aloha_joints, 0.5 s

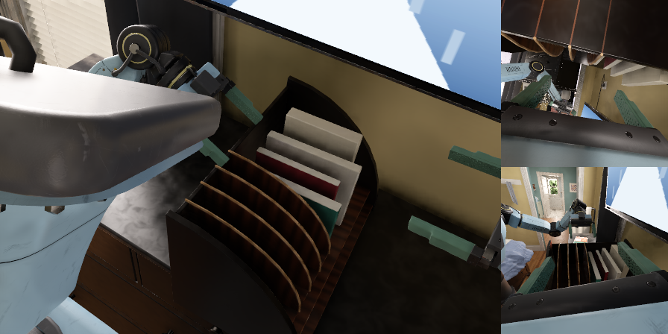R joints 50 40 -3 91 -59 89 -56, 461 -241 1405, 9 99 -12, 96 -5 27, 110. L joints 56 27 -26 98 -86 86 148, 486 72 1306, 8 -85 -51, 100 8 2, 110. Torso joints 460. Camera -2 -213 1812, 62 32 -71, 53 -84 8
[0.984, 0.468, -0.458, 1.704, -1.504, 1.500, 2.578, 1.00, 0.869, 0.699, -0.057, 1.596, -1.023, 1.545, -0.985, 1.00, 0.460]

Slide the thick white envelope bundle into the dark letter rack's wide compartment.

done
